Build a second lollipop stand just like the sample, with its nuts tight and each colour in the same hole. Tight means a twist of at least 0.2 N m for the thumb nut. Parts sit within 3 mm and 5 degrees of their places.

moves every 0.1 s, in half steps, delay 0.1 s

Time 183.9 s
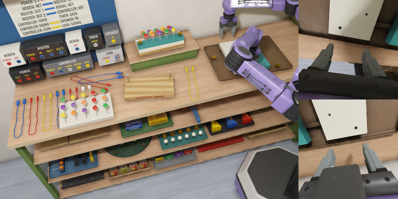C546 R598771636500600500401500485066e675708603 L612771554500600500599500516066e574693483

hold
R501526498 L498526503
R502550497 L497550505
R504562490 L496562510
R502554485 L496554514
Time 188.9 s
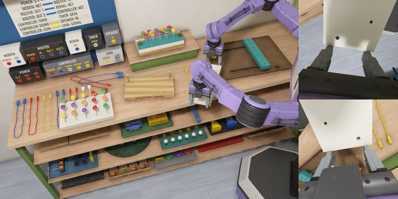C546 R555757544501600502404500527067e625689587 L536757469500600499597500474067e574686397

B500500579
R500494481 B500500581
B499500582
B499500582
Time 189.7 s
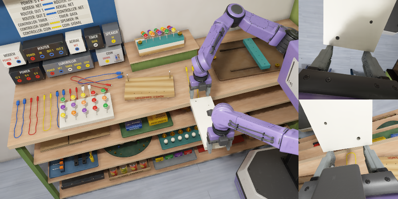C546 R536757485500600502402500481067e577689552 L552757409500600499598500520067e621686360

B500500569
B500500563
R510494487 B500500557
B500500550
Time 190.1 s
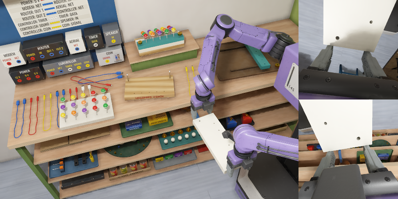C546 R536757454499600502408500460067e563689532 L569757384501600499591500541067e643686352

R509496489 B500500543
B500500535
L494494517 B500500527
B500500519
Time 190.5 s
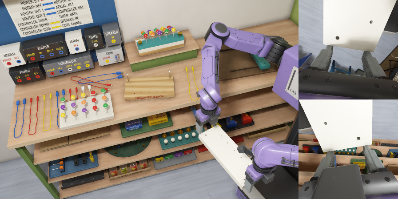C546 R539757440499600502413500451067e557689520 L578757374501600499587500550067e657686350

R511494490 B500500510
R510494492 B503500501
B513500493
B527500485
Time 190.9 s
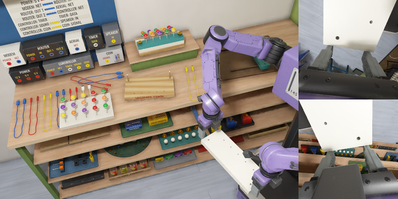C546 R539756437499600502414500449067e554689517 L580757371500600499585500552067e656686349

L487500510 B540499477
B551499471
L487500513 B558499469
R509498489 B560498468
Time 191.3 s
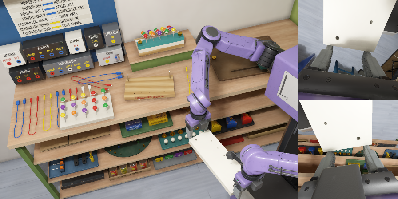C546 R520756437499600502411500455067e540689516 L557757368501600499589500546067e629686340

B558498468
L497492517 B554499473
B546499478
B534499481
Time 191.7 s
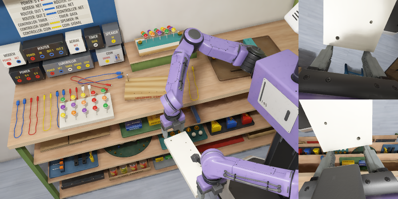C546 R494757439499600502407500464067e524689516 L523757367501600499593500537067e597686333

L502492515 B520500489
R516490489 B509500497
B511500495
B523500488
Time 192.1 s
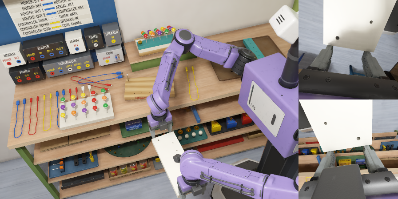C546 R488756441499600502406500466067e519689516 L516757368500600499594500535067e587686332

B537499480
B549499473
B557498470
B560498468
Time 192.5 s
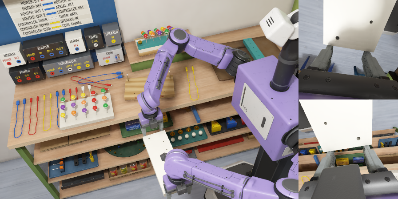C546 R468757444499600502404500473067e506689518 L490757370501600499596500528067e560686328

L501492517 B559498469
B555498472
B547499476
B536499482
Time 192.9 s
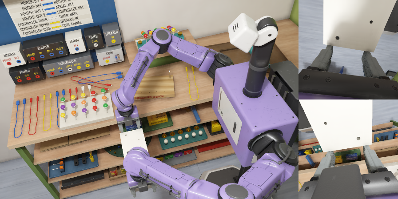C546 R448757451500600502402500481067e490689521 L464757375501600499598500520067e527686327

R512492484 L505492515 B523499488
B511500494
B510500496
L506492513 B520499490
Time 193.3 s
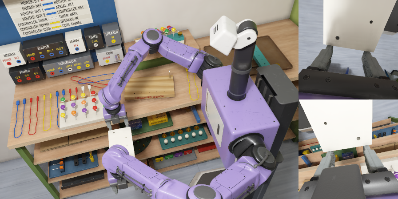C546 R440757453500600502401500484067e485689522 L453757377501600499599500517067e517686328

B534499482
B546499477
B555498473
L497496517 B559498469
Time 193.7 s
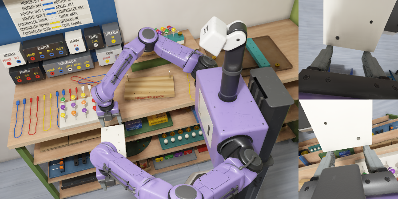C546 R422757460500600502400500492067e472689526 L430757383500600499600500509067e491686329

B559498470
B556498472
R507494485 B549499475
R505494484 B539499481
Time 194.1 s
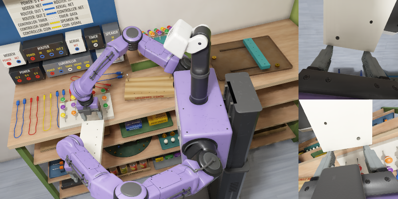C546 R403757470500600502400500500067e457689532 L404757393500600499600500501067e458685335

R507492481 L507492511 B526499487
B511500494
L512490512 B501500496
B499500487
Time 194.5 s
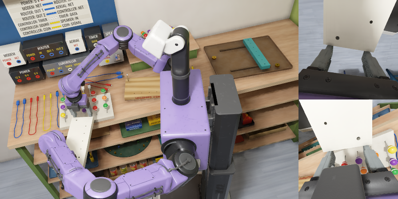C546 R395757474500600502400500503067e452689533 L394757396500600499600500498067e449686336

B499500476
R500498488 B499500467
L499496521 B500500459
B500500452
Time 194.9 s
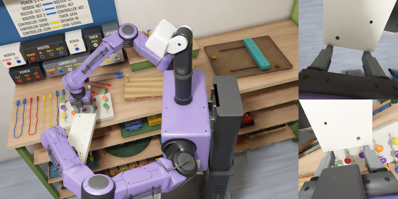C546 R398757483500600502400500510067e462689539 L392757406500600499600500491067e441686343

R505494484 L507492516 B499500445
R505494484494500501500 L507494516 B499500439
B499500433
B499500428
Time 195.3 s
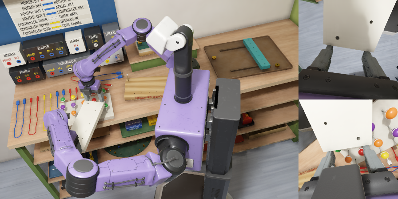C546 R412757507501600502405500530067e483689549 L390757433500600499596500471067e426686360

R499496486 B499500424
B499500421
B498500420
L510494513 B498500419
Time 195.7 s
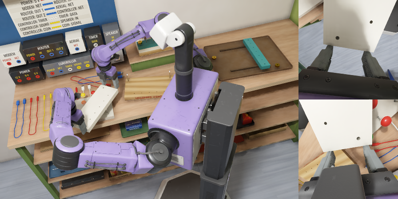C546 R430757529501600502413500549067e512689556 L393757461500600499588500452067e413686386

B499500418
R495494485 B499500419
B499500422
B499500426
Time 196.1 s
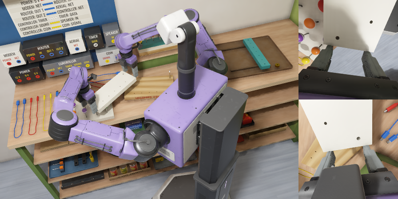C546 R457757550501600502427500569067e542689555 L405757492499600499574500432067e405686414

B499500430
B499500436
B499500442
L511494505 B499500449
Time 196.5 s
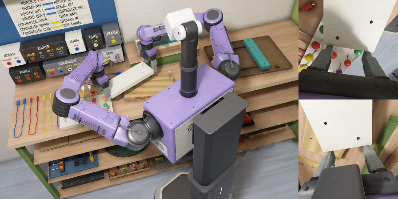C546 R483757561502600501443500582067e567689550 L420757516499600499558500419067e404686438

R487494487 B499500456
R485494486 B499500464
B500499473
B500499482
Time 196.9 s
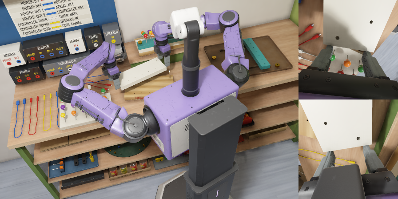C546 R501757565502600501454500589067e580689544 L432757529499600499547500412067e406686452

R483496490 L511496502 B500499492
hold
hold
hold
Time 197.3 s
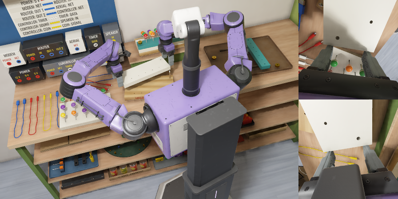C546 R502757566502600501455500589067e581689543 L433757530499600499546500411067e406686453

hold
hold
R497496467497508505500 L514494504502508497500 B500500500
R504494444497518505500 L512494503502518497500
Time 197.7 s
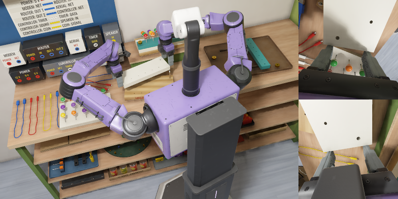C546 R502757565502600501456500590067e581689543 L433757530499600499545500411067e406686453

R510494422497526505500 L512492503502528497500
R513494410497532505500e532480487 L515492502502532497500
R513494402497534505500e530480486 L520494503500534496500
R511494401497536505500e526478485 L522494502500536496500
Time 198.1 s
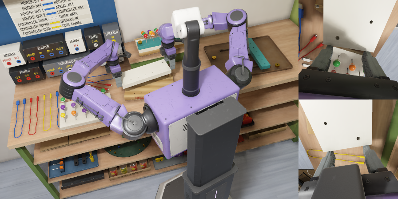C546 R506757553502600501472500596067e587685541 L432757530498600499529500404067e406685453

R509494402499534506500e521474485 L527494502500536496500
R508494404499534506500e517474484 L529494502500534496500
R504494413499532506500e511476486 L532496501500532496500
R500494427499526506500e507480488 L531496500499526494500
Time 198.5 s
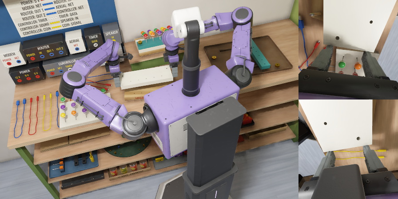C546 R510757538502600500492500600067e590681538 L433757530497600500509500400067e406685453

R494494452499518506500 L528496501499518494500
hold
hold
hold
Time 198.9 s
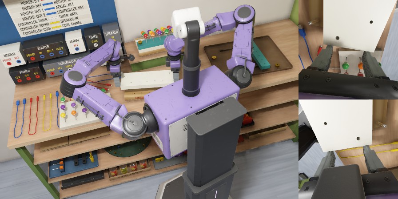C546 R512757532502600500500500600067e591679537 L434757530497600500501500400067e407684454

hold
R486492519 L522496518
R487492541 L523496540
R486494564 L523498561500500493500
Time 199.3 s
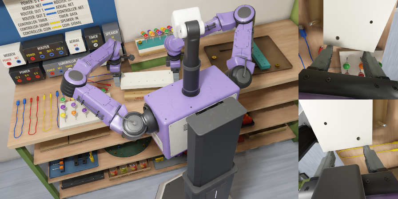C546 R512757535502600500500500600067e591679537 L434756534497600499501499400067e408685456

R488496577 L525500574
R487498579e498522511 L525504578500500493500
R488502570500500504500e497524512 L524508571
R487512548 L523516550
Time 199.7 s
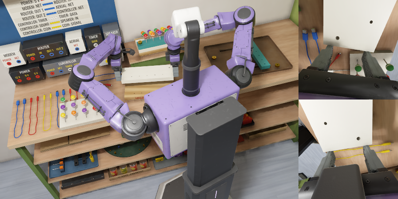C546 R512757546502600499500501600067e591682539 L434757545498600499501499400067e415687466

R488518528 L523522528
R487514510 L521518511
L522508502
hold
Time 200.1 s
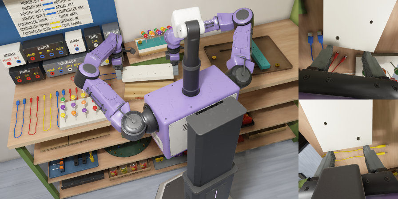C546 R512761550503600499500501600067e591685540 L434761549498600499501499400067e417690470

hold
hold
R487496499 L523500500
R486500501 L522504502
R487502499 L523506500
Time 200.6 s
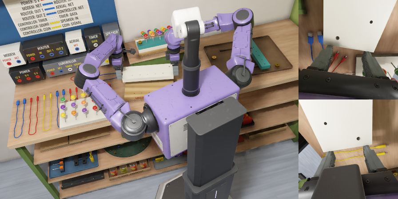C546 R512761550503600499500501600067e591685540 L435761549498600499501499400067e417690470

R485504498 L523508500
R485508498 L522510499
R485512498 L522514499
R485508498
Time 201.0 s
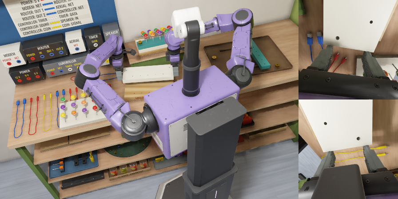C546 R512763550503600499500501600067e590685540 L435763549498600499501499400067e417691470

hold
hold
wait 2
R485496498 L522500499
R485498498 L522502499
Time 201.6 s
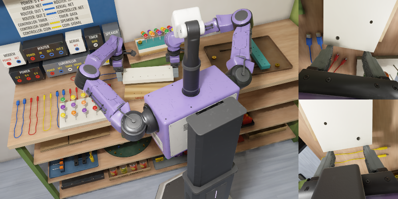C546 R512764550503600499500501600067e590686540 L435764549498600499501499400067e417692470

R485504498 L522508499
R486506496 L523512498
R486506496
hold
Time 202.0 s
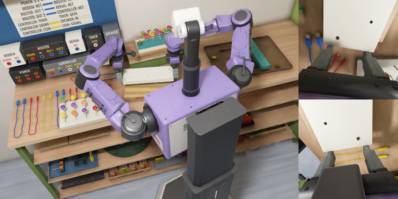C546 R512766550503600499500501600067e590686541 L435766549498600499501499400067e416693470

hold
hold
hold
R485508498 L523514500
R485526498 L523530500
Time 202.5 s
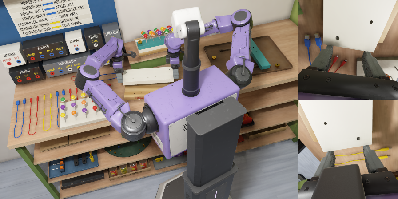C546 R512767550503600499500501600067e590687541 L435767549498600499501499400067e416693471

R485540498 L523546500501500491500
R485544498e488526512 L523548500
R485538498e491524511 L523544500
R487528499e495520509 L522532499
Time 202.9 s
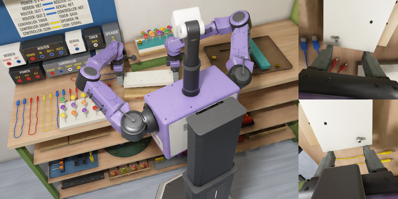C546 R512774550503600499500501600067e588690543 L435774549499600499501499400067e416697472

R494514499e505512503 L514518499
R504504498e513506498 L506506499
R513498498e522502495 L494500499
R520492498501500503500e528502493 L487494499
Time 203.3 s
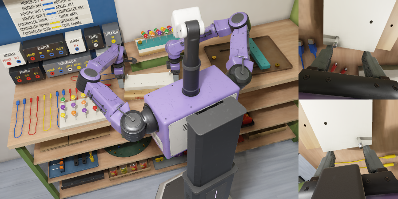C546 R513777550501600499500501600066e590691543 L435778549501600499500499400066e416699472

R521470501502508501500e528490489 L484472499
R515442502500516500500e526478485 L488444500
R526418511500528500500e538468476 L488416497
R547412522500536500510e558470467 L480400487
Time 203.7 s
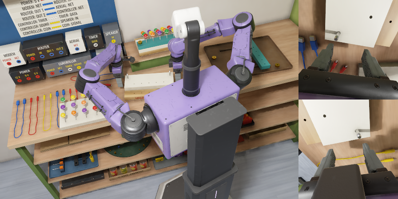C546 R515771550500600500506500600066e595688540 L433772549502600499501499400066e415696470

R586434539500542500500e585492461 L450410467
R619464554500544500500e605518455 L419432445499498502500
R641488565498544499500e616540449 L391458428
R647498570499544497500e612554444 L379472418
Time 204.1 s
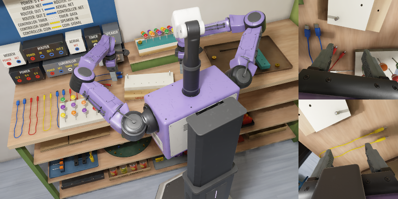C546 R533761558499600500532500595076e611690533 L421758542501600500501500400066e409689461

R652500570499544497500e602564441 L372478414
R654500571501546498500 L370478413
R656500570501546498500 L370476413500498500500
R656502570499546497500 L370476413
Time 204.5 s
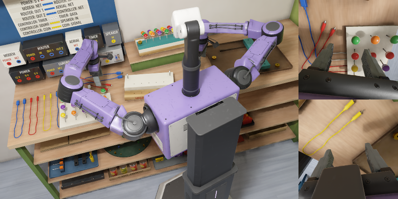C546 R558760570499600500555500584076e627701523 L400754528501600500502500400066e401688445

R654502571499544497500 L372476414
R654504571499544497500 L377478417
R653504573499544497500 L398482430
R654504574499546497500 L422486447499500502500
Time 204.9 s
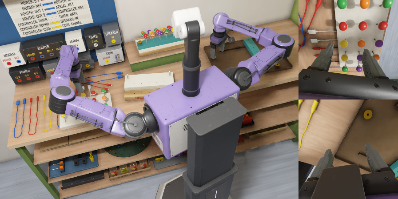C546 R580760580499600500572501569076e634711515 L382750516501600501502501400066e397688433

R657504573499546497500 L453492469
R659504574501546498500 L476496485
R659506574501544498500
R659510574501544498500
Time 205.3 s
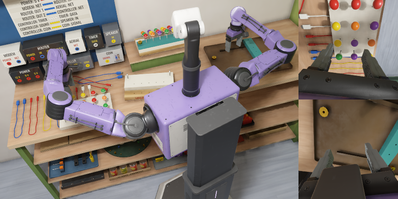C546 R605761592499600500587501548076e635713515 L374749511501600500502500400066e396688430

R656516570500544496500
R648522565502544497500
R624522558502538497500
R596520547504528498500
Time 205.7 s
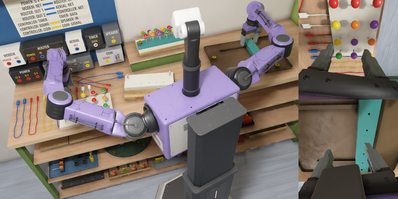C546 R630764603499600499597502525076e629705521 L374749511501600500502500400066e396688430

R558512531502516497500
R530504516502508497500
R512500507
hold
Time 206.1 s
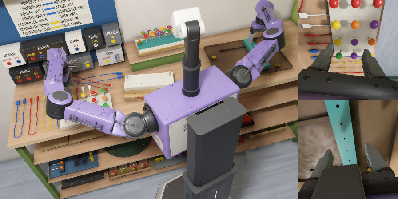C546 R639766608499600499599501516076e625704526 L374749511501600500502500400066e396688430

L501500498
hold
hold
hold
R498514485
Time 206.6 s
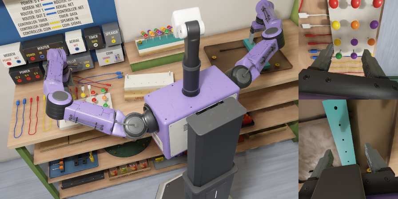C546 R640766608500600500599500516076e625703526 L374749511501600500502500400066e396688430

R496530469
R492546455502502501500
R491554454
R491562464
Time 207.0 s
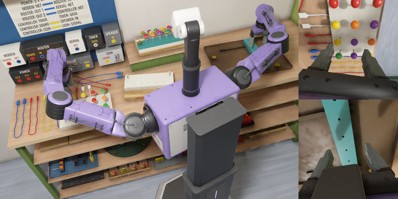C546 R639774601500600501599500515076e631709519 L374749511501600500502500400066e396688430

R492562479500500500500
R495556490
R498542496
R501526498
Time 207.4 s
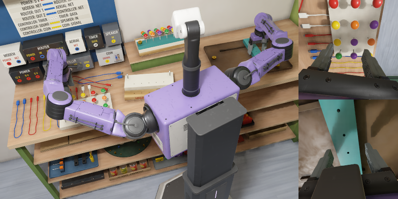C546 R638782599500600500599500515076e633712517 L374749511501600500502500400066e396688430

R500512500500500500464
R500504500
hold
hold
